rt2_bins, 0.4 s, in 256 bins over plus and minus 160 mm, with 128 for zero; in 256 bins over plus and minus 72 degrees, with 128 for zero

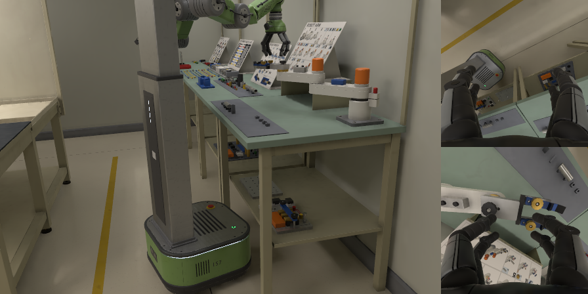R 443 -49 1048, 0 0 -100, -45 89 0, 60, tips 19 -38 147, 18 38 146, -18 38 146, -18 -37 147. L 22 539 992, 0 0 -100, 68 73 0, 126, tips 18 74 147, 18 -74 147, -18 -74 147, -18 74 147. Base. Camera -643 -1604 1196, 42 85 -30, 89 -46 -4

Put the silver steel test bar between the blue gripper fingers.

0 126 123 128 128 128 192 133 128 128 128 128 128 128 128 128 128 128 128 128 128 128 128 128 128 128 0 128 128 128 128 128 128 128 128 128 128 128 128 128 128 128
